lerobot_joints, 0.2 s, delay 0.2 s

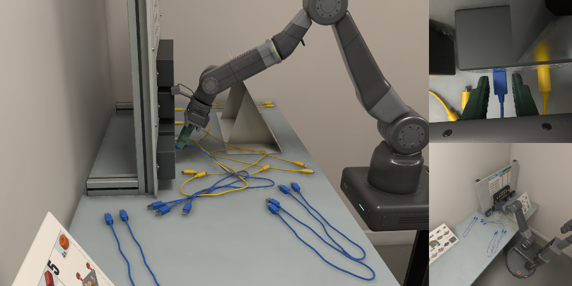R joints 7 45 75 5 35 -11, 701 -130 80, 44 0 -90, 0 -100 0, 27. Torso joints 437. Base. Camera 713 1087 613, -9 -91 -40, -100 9 2
{"j1.pos": 6.8, "j2.pos": 44.8, "j3.pos": 74.7, "j4.pos": 5.4, "j5.pos": 34.7, "j6.pos": -10.8, "grip.pos": 24, "t1.pos": 437.3, "forward.pos": 0.0, "left.pos": 0.0, "turn_left.pos": 0.0}

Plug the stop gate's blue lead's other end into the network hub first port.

{"j1.pos": 6.8, "j2.pos": 43.2, "j3.pos": 75.4, "j4.pos": 5.3, "j5.pos": 35.6, "j6.pos": -10.7, "grip.pos": 24, "t1.pos": 437.4, "forward.pos": -0.1, "left.pos": 0.0, "turn_left.pos": 0.0}
